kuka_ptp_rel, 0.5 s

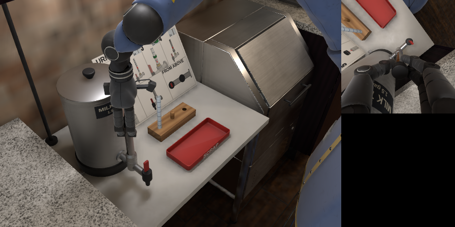R joints 139 -2 -121 95 -53 46 73, 680 194 231, 0 0 -100, -44 90 0, 9, tips 0 -18 175, 15 15 177, -15 13 176. Torso joints 455. Camera 264 761 891, 33 -67 -66, -90 -44 -1

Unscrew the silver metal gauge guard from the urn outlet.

PTP_REL {A1 -3.54, A2 1.60, A3 4.63, A4 -0.88, A5 -6.96, A6 -2.49, A7 28.56}
GRIP(45.2)
SET_thumb({thumb_x 0.0, thumb_y -23.1, thumb_z 0.7})
SET_index({index_x 0.0, index_y 21.9, index_z 0.3})
SET_middle({middle_x 0.0, middle_y 26.4, middle_z 0.1})
SET_torso({t1 1.2})
